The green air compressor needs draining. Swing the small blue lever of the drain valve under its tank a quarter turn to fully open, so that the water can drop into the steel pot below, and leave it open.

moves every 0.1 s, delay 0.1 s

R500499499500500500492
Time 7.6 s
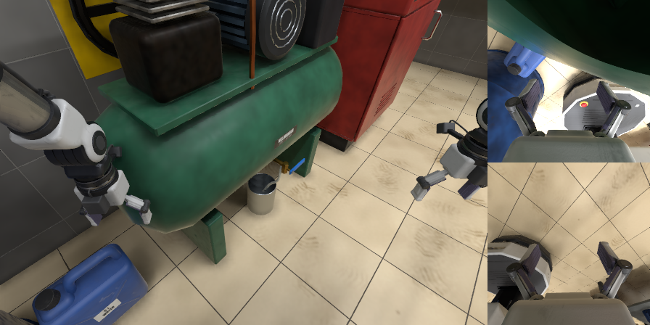C544 R603614332499600500600501502096e618519266 L429621324500600500600500502096e430501280

R497501502502501501500
R492505506505504503484
R485513513511508506500 L499499499
R478520521516512509492
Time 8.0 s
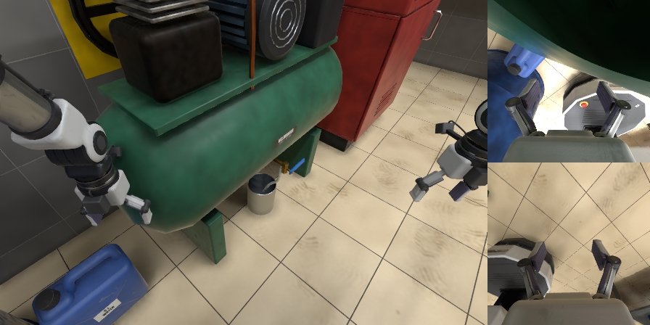C544 R602615334497600504600503499080e618519267 L429621324500600500600500502096e430502281

R472526528520514513500
R467528533522516516492
R463530536522517520500
R462529539520517523492
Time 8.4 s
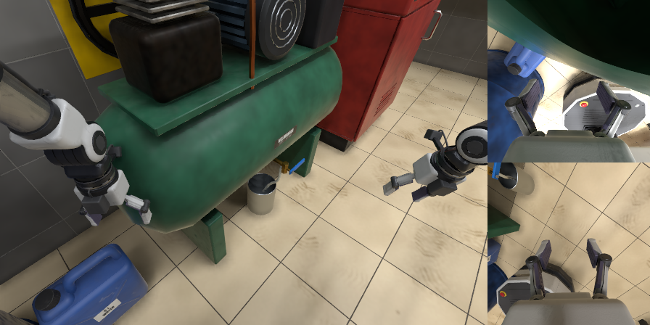C544 R591626345485594530596521483063e619523271 L429621324500600500600500502096e430501280

R466526538517514522500
R472520531513510520500
R477515525510508517500
R479514523509507517497
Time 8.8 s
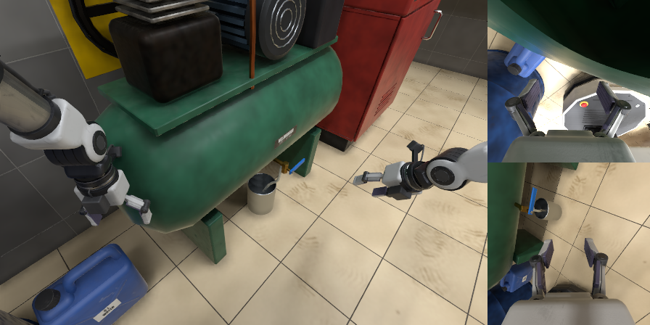C544 R579636359469580552583549474055e614529285 L429621324500600500600500502096e430501280

R475517531509507521500
R470522539510507526500
R467525543509504531500
R467525542508502533500
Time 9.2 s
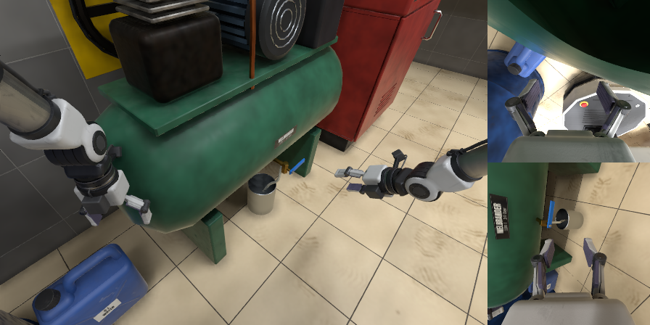C544 R569643372454563563563573473052e606537299 L429621324500600500600500502096e430501280

R469523539507500533500
R472520535505499530500
R478516527504498524500
R484511519503498518500
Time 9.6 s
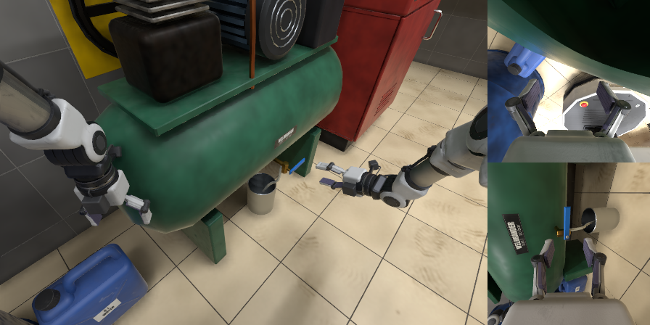C545 R558652386434536566530593479052e593558316 L429621324500600500600500502096e430501280

R491505510502499511500
R496501504
hold
hold
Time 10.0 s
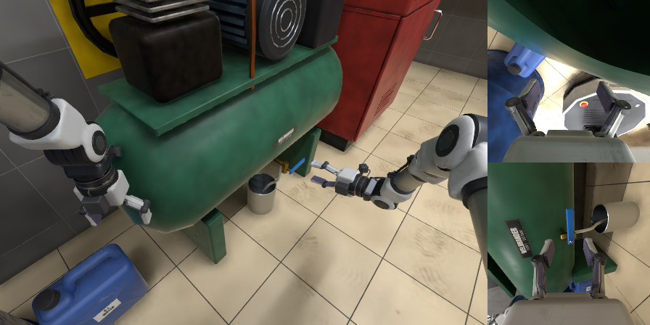C545 R555654390429526566518597481052e588569320 L429621324500600500600500502096e430501280

R495503512501501500500
R489508525
R479513537501501499500
R473514540
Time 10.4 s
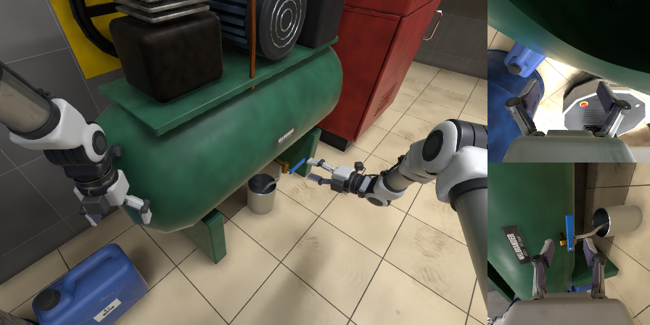C544 R553656396430525566518597482052e585572322 L429621324500600500600500502096e430501280

R473512534
R479508523501501500460
R488503512501501500460
R495500506500501500460
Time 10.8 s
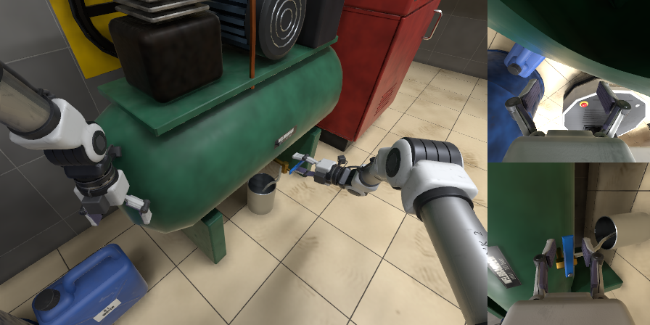C545 R544661408430525567518597483037e574583325 L429621324500600500600500502096e430501280

R499499502500501500475
hold
hold
R500497501504501496500
R500494501508501493500
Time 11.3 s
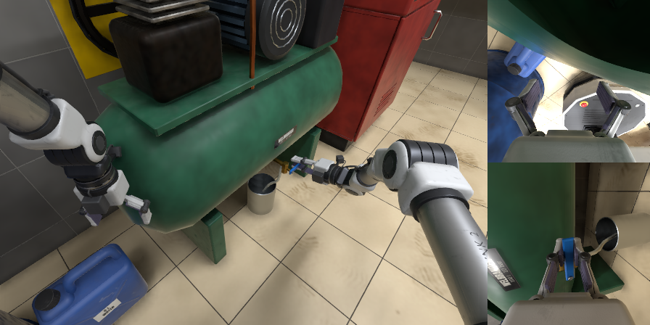C544 R543661409430525567518597483015e573584326 L429621324500600500600500502096e430501280

R499491501512500488500
R499489501514500486500
R498488500515500485500
R498487500516500484500
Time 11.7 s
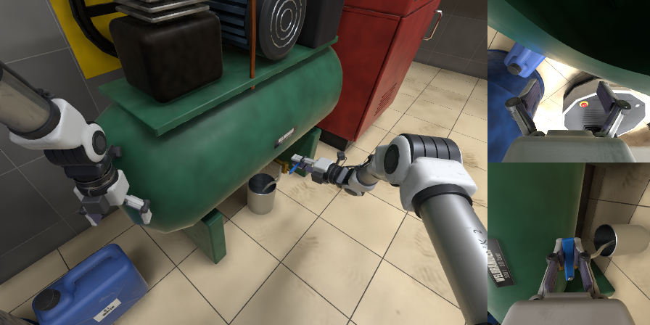C544 R543659409433524571530595495015e573580326 L429621324500600500600500502096e430501280

R497487499516500484500
R496487499516500484500
R496487498516500485500
R495487497516500485500
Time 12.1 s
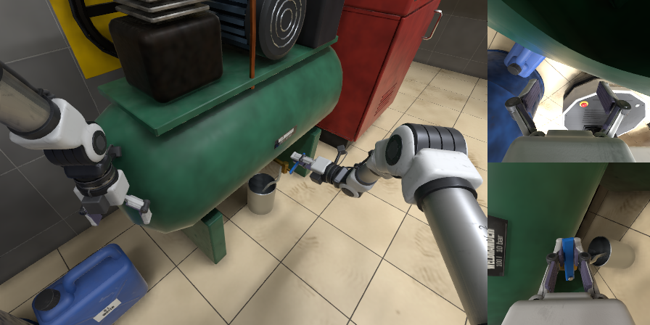C545 R543655408439523576548586514015e571575326 L429621324500600500600500502096e430501280

R494487497516500485500
R494487496516500485500
R493487495516499485500
R493488495516499486500
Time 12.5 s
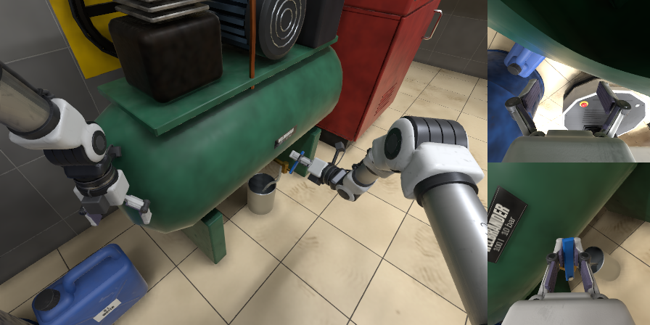C545 R541652406443518580565570530015e569571326 L429621324500600500600500502096e430501280

R492488494516499486500
R492489494516500486500
R491489493516500486500
R491490493515500486500
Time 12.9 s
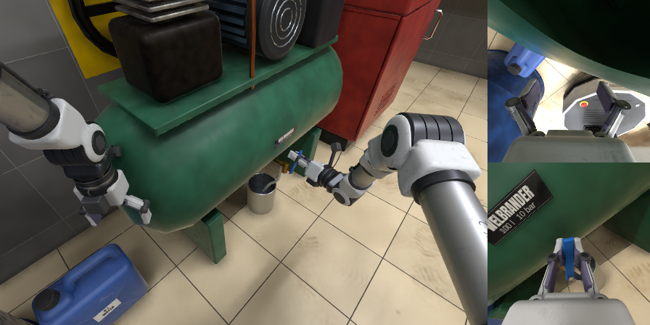C545 R539649404446512583577548543015e567570326 L429621323500600500600500502096e430501279

R491491492515500486500
R490491492515500486500
R490492491516500486500
R490492491515499487500
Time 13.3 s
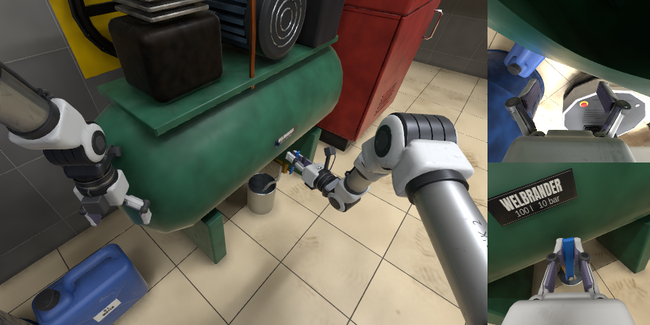C545 R537647402448506585584522550015e564570326 L429621323500600499600500502096e430501279

R491493492512499489500
R493493494509499493500
R494494496505500496500
hold
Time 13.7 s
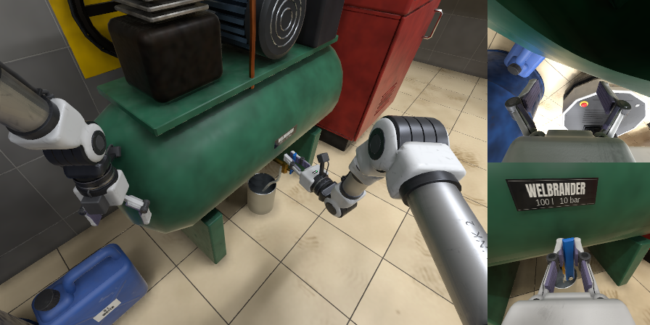C545 R535647399448500585585501552015e562572326 L429621323500600499600500502096e430501279

hold
R495494496
hold
L500499499
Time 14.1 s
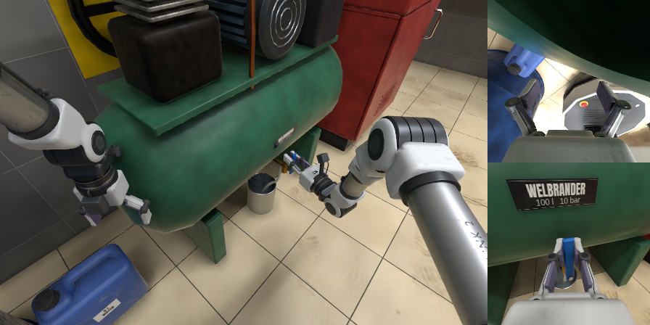C545 R535647399448500585585500552015e562572326 L428621323500600499600500502096e430501279

hold
R495494496503500498530
hold
R497495495502500498537
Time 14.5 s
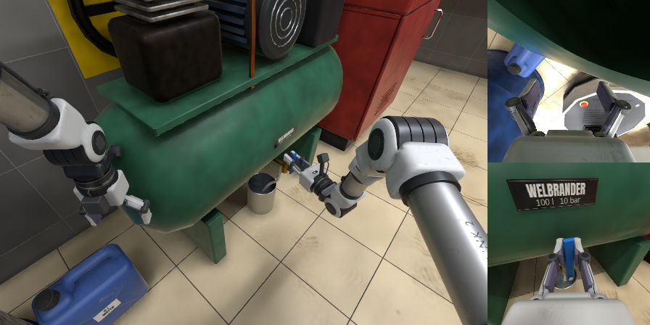C545 R535646399448499585585500552019e562572326 L429621323500600500600500502096e430501279

R504499493
R510500486501500499519 L500500500
R518500474 L500499500
R522499464500500500529 L499499499
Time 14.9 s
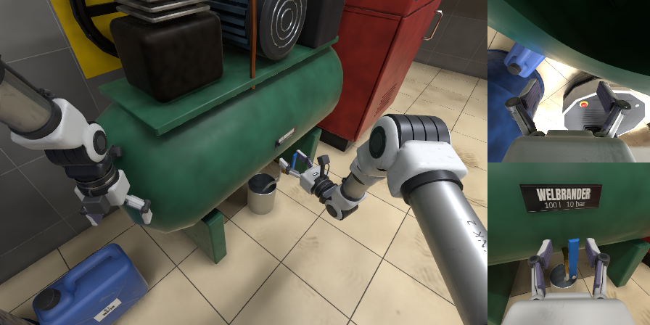C545 R536646395448499585585498552075e565570326 L429621324500600500600500502096e430501280

R525499458
R525499459
R521500466
R515499476
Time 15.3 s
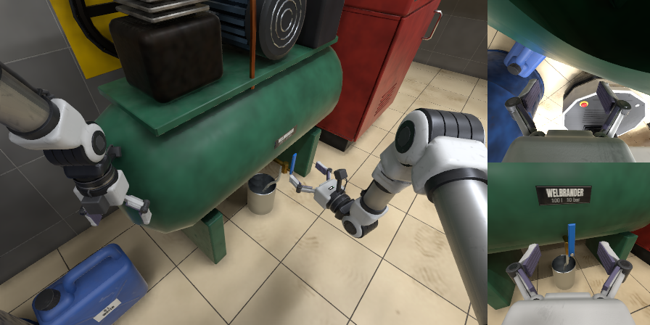C544 R544646382448499586586498552096e574568324 L429621324500600500600500502096e430501280

R507498488 L500500500
hold
R500499499
hold
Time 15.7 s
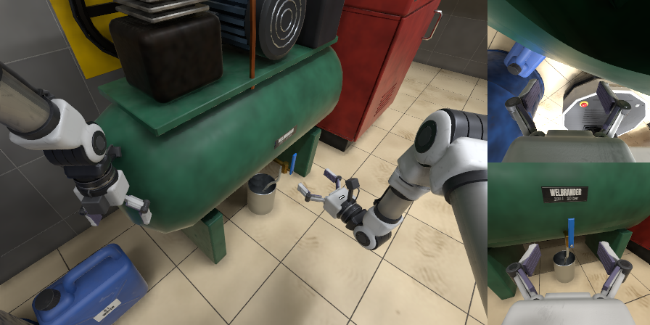C544 R548646376448499585585498552096e580567323 L429622324500600500600500502096e430501280

hold
L500499499
hold
R500498500
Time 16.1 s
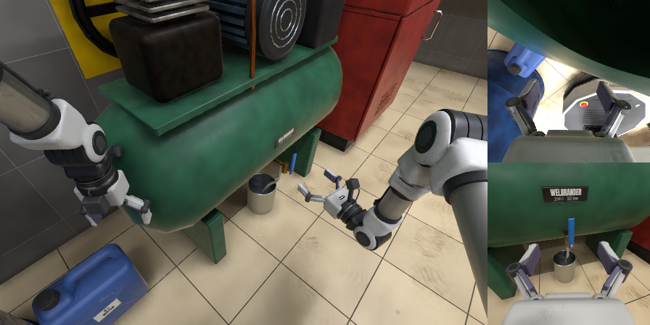C544 R548646376448499585585498552096e580568323 L429622324500600500600500502096e430501280

hold
hold
hold
hold
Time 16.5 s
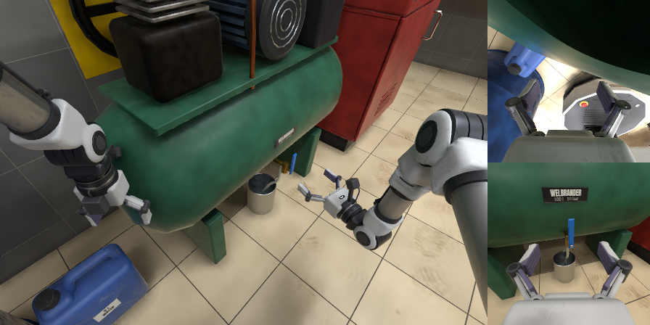C544 R548646376448499585585498552096e580567323 L429621324500600500600500502096e430501280

hold
hold
hold
hold
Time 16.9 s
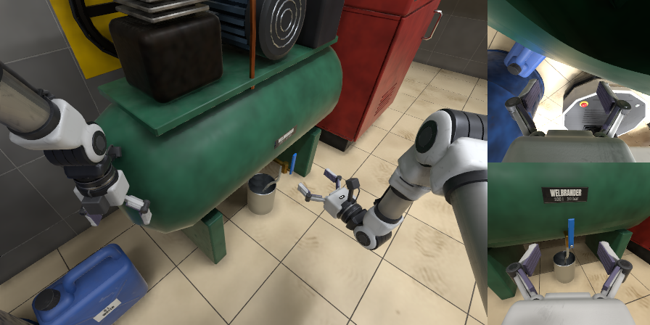C544 R548645376448499585585498552096e580567323 L429621324500600500600500502096e430501280

hold
hold
hold
hold
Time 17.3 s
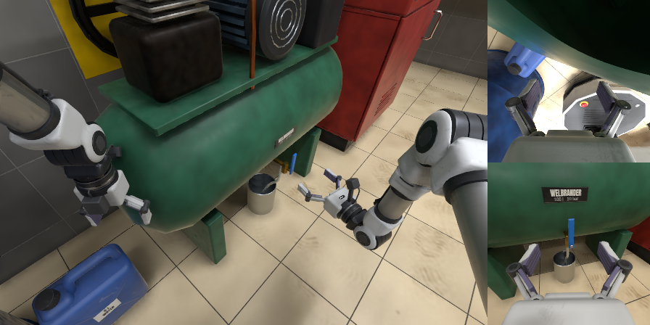C544 R548645376448499585585498552096e580567323 L429621324500600500600500502096e430501280

hold
hold
hold
hold
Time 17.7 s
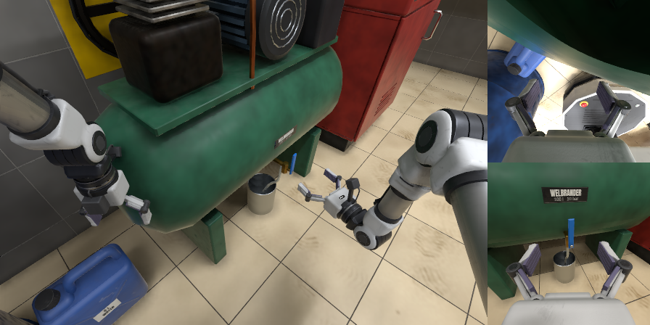C544 R548645376448499585585498552096e580567323 L429621324500600500600500502096e430501280

hold
hold
hold
hold
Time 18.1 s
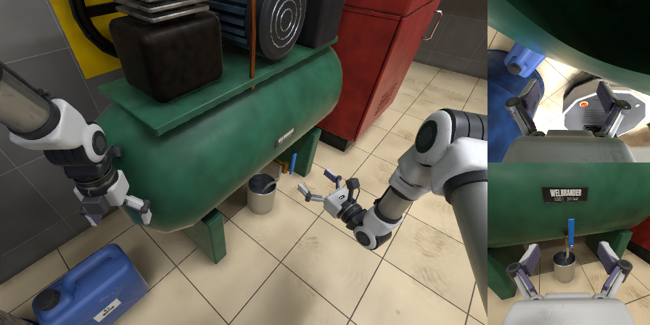C544 R548645376448499585585498552096e580567323 L429621324500600500600500502096e430501280

hold
hold
hold
hold
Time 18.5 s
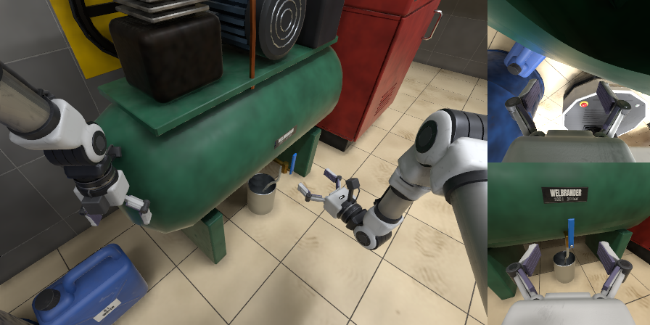C544 R548645376448499585585498552096e580567323 L429621324500600500600500502096e430501280

hold
hold
hold
hold
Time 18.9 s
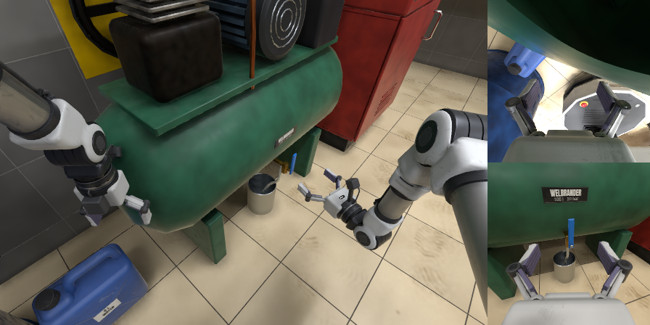C544 R548645376448499585585498552096e580567323 L429621324500600500600500502096e430501280

hold
hold
hold
hold
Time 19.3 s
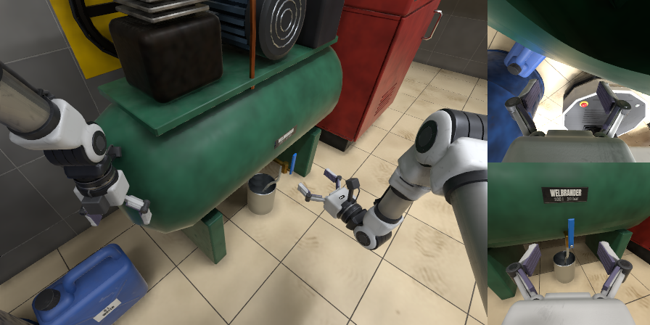C544 R548645376448499585585498552096e580567323 L429621324500600500600500502096e430501280

hold
hold
hold
hold
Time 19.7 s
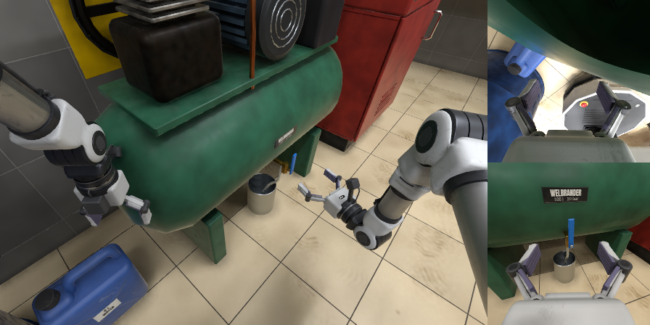C544 R548645376448499585585498552096e580567323 L429621324500600500600500502096e430501280

hold
hold
hold
hold
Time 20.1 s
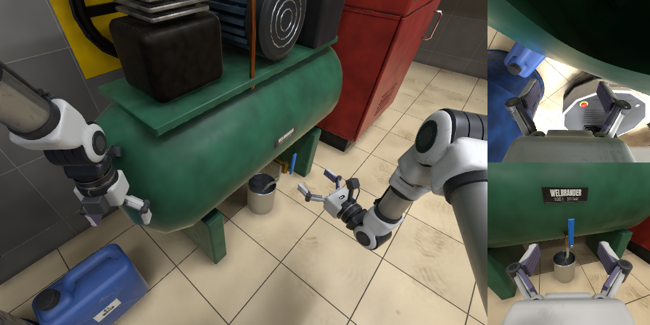C544 R548645376448499585585498552096e580567323 L429621324500600500600500502096e430501280

hold
hold
hold
hold
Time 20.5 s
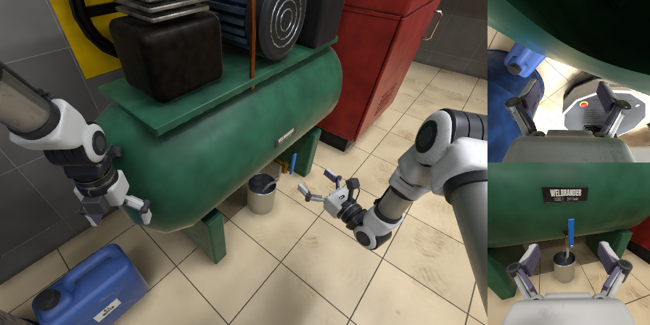C544 R548645376448499585585498552096e580567323 L429621324500600500600500502096e430501280

hold
hold
hold
hold
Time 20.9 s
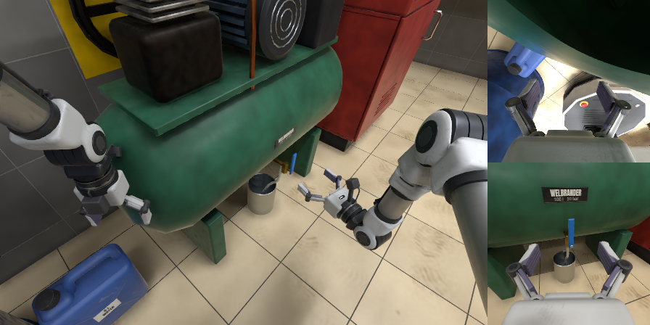C544 R548645376448499585585498552096e580567323 L429621324500600500600500502096e430501280

done
